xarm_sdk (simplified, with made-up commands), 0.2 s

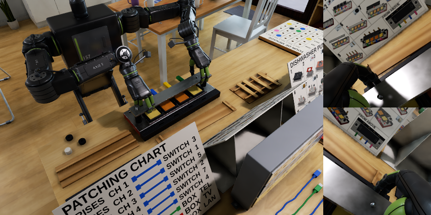R 448 63 107, -1 0 -100, 100 7 -1, 51, tips 15 14 124, 24 80 125, 6 80 125, -10 43 56, -22 41 51. L 427 357 106, 0 0 -100, -100 -8 0, 51, tips 14 -15 124, 23 -81 125, 6 -81 125, -10 -43 56, -22 -41 51. Base. Camera 1068 -205 767, -61 34 -71, 53 85 -5
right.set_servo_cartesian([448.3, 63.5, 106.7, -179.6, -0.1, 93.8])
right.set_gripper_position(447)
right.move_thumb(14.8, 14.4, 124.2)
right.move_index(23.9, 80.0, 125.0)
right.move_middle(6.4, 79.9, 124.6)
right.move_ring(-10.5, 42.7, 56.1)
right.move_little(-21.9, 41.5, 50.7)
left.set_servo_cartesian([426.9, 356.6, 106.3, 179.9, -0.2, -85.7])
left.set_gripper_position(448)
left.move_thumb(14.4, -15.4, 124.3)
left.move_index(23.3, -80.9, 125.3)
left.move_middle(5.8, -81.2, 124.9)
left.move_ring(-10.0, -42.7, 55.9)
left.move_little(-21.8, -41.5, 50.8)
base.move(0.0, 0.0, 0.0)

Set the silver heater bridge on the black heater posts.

right.set_servo_cartesian([448.5, 63.8, 104.7, -179.6, 0.0, 93.8])
right.set_gripper_position(323)
right.move_thumb(15.8, 20.3, 124.2)
right.move_index(23.9, 77.9, 125.0)
right.move_middle(6.3, 76.8, 124.6)
right.move_ring(-10.3, 42.5, 55.9)
right.move_little(-21.1, 40.7, 51.4)
left.set_servo_cartesian([426.6, 356.3, 104.8, 179.8, -0.2, -85.7])
left.set_gripper_position(318)
left.move_thumb(14.4, -21.4, 124.3)
left.move_index(23.3, -77.9, 125.3)
left.move_middle(5.8, -78.2, 124.9)
left.move_ring(-10.1, -43.0, 55.8)
left.move_little(-21.4, -41.5, 50.8)
base.move(-0.1, 0.1, 0.0)
